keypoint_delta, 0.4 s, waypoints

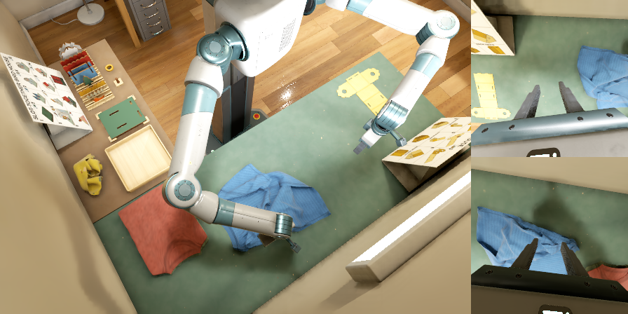R 154 1280 152, 0 100 0, -84 0 -55, 60. L 512 1159 487, 0 100 0, -72 0 -70, 50. Base. Camera 1452, 1 94 35, 100 -1 0

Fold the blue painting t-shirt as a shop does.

R500499500500501500500501500 L500606500 B500500500
